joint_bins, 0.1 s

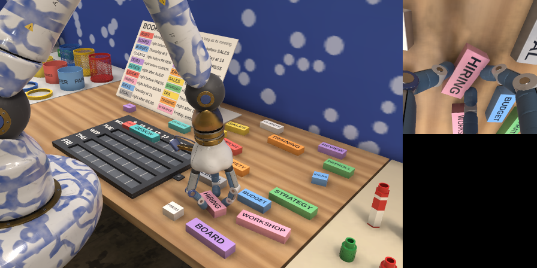R joints 17 30 -10 128 21 16 -27, 407 -168 24, 11 -4 -99, 94 -31 12, 33, tips 0 -30 147, 18 12 147, -18 12 148. Torso joints 506. Base. Camera -114 -608 514, 66 61 -44, 68 -73 1

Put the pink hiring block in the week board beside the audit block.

125 124 125 128 126 133 130 33 128 128 128 128 128 128 128 128 128 128 128 128 128
